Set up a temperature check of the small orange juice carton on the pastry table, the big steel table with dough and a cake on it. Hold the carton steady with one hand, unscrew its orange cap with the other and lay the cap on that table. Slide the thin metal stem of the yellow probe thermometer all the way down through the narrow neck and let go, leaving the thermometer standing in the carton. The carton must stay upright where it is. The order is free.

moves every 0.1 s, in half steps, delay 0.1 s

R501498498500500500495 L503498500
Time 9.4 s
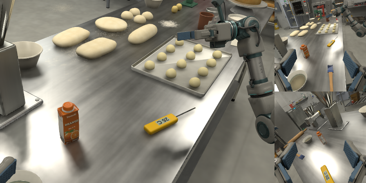C535 R542575437406507467473544586096e621628407 L481569300527507596594519472096e528614230

R491502492495502493500 L501506511500498500500
R473510482485502481484 L501518530498494499497
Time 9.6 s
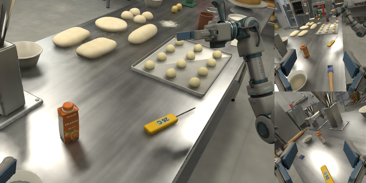C535 R542575436406508467473544586092e621628407 L481569300527507596594519473096e528614230

R451522468474504466500 L499534555497490497500
R433532455464510456485e480490520 L499550577497486497495
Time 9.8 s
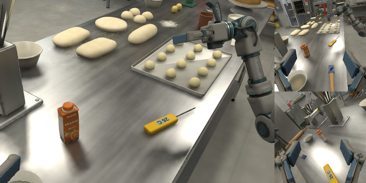C535 R537577434407514467478553582079e621628408 L481572305524508597595518475094e529615231

R423540448460516449500e463490521 L497558588497484497500
R417540446460520446486e448486523 L493560590495484496500
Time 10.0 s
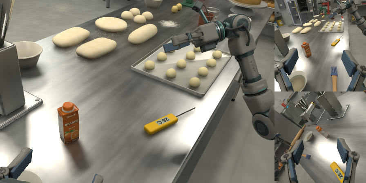C535 R529581429409526468493567574069e619627410 L481578314519509598597516480091e531618234

R416536445460526446500e431482522 L492558588495482496500
R417534443461534445489e414480513 L492558586497480497495
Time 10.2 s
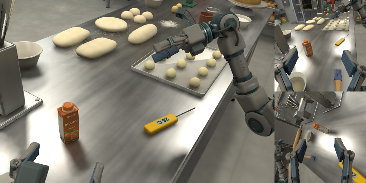C535 R520586423413539470513577563058e613626412 L480585324514510599598515485091e533621239

R421530444464538444500e400478502 L493558587495478496500
R425522445465542446500e397466508 L492556588495474496500
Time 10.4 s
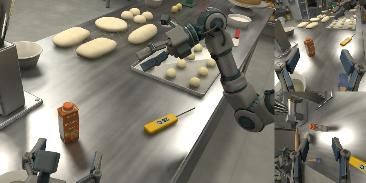C535 R510590417419553474537580548050e605624414 L479592334507511599599513492086e535624244

R430518449468544448500e413450530 L492556586495468493500
R436514457471544451500e422438541 L493558584494464492500
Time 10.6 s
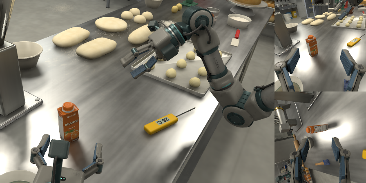C535 R502593411427565478559575530050e594620414 L478598343497512599599511501086e538627249

R442510463471544451500e422430535 L494560583494458492500e559528570
R445506463471546451500e415424524 L495558581495452490500e575528587
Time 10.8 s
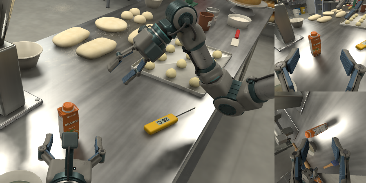C535 R496594408434573482571568516050e585614419 L477603350488514598599509511086e543629255

R445502460476550452500e413418514 L497558580496448489500e588522606
R443500458478554452500e411410507 L494556580498446490500e599508627
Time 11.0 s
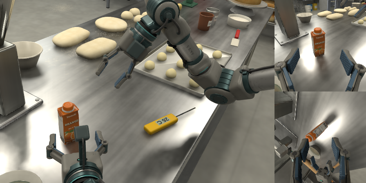C535 R489596403449585484586550491050e576606421 L476612362468517593595504532086e550632264

R443500458486558453500e412402497 L493546568498450493500
R444502461491560455500e414398483 L498534551498462493500
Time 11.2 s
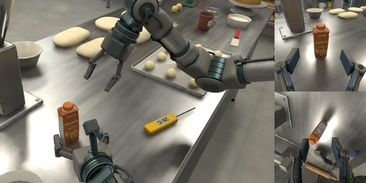C535 R482596399462592487590532470050e567596422 L475618371451519585587502549086e561634277

R442502460496564456500e416394466 L502522528498476496500
R442500460502566459500e414402438 L501506508
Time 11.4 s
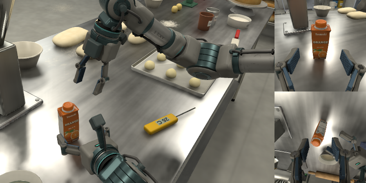C535 R477597396473596491587520454050e558586421 L474621375443520580582500558086e569632289

R451498462505558464500
R464496466507544474500
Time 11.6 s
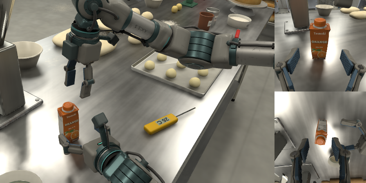C535 R469598391491599497571504430050e548575415 L475622377440521577579500561086e572631292

R480494477505526486500
R495494490503512497500
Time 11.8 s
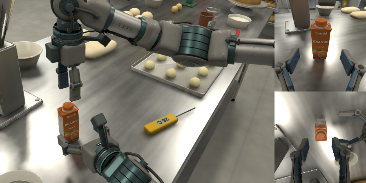C535 R466598388499600500561500421050e542569406 L474622376440521577579500561086e572631292

hold
R504496501500500500500
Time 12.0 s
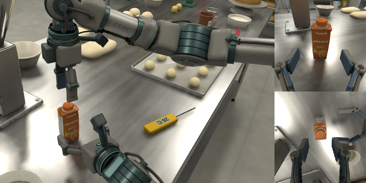C535 R465598388500600500558500419050e540567403 L474622376440521577579500561086e572631292

L503498500
hold
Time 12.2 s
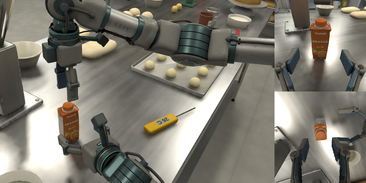C535 R465598388500600500558500419050e540567404 L474622376440521577579500561086e573631292

hold
hold
hold
